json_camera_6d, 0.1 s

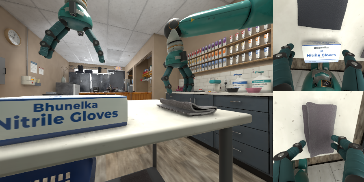R 169 -8 366, 10 99 4, 95 -11 29, 68, tips 0 -44 145, 12 42 147, -12 42 146. L -188 -111 284, 0 100 -1, 94 0 33, 126, tips 0 75 145, 12 -74 147, -12 -74 147. Head -20 0. Camera 926, 0 -100 0
{"right": {"position": [0.169, -0.008, 0.366], "rotation": [-0.295, -0.004, 0.955, 0.950, -0.110, 0.293], "gripper": 0.068, "thumb": [0.000, -0.044, 0.145], "index": [0.012, 0.042, 0.147], "middle": [-0.012, 0.042, 0.146]}, "left": {"position": [-0.188, -0.111, 0.284], "rotation": [-0.334, 0.007, 0.942, 0.942, 0.004, 0.334], "gripper": 0.126, "thumb": [0.000, 0.075, 0.145], "index": [0.012, -0.074, 0.147], "middle": [-0.012, -0.074, 0.147]}, "head": [-0.341, -0.004]}

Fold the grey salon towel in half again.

{"right": {"position": [0.183, -0.020, 0.363], "rotation": [-0.181, -0.008, 0.984, 0.982, -0.065, 0.180], "gripper": 0.068, "thumb": [0.000, -0.043, 0.145], "index": [0.012, 0.042, 0.147], "middle": [-0.012, 0.042, 0.146]}, "left": {"position": [-0.189, -0.111, 0.284], "rotation": [-0.334, 0.007, 0.942, 0.942, 0.005, 0.334], "gripper": 0.126, "thumb": [0.000, 0.075, 0.145], "index": [0.012, -0.074, 0.147], "middle": [-0.012, -0.074, 0.147]}, "head": [-0.341, -0.004]}
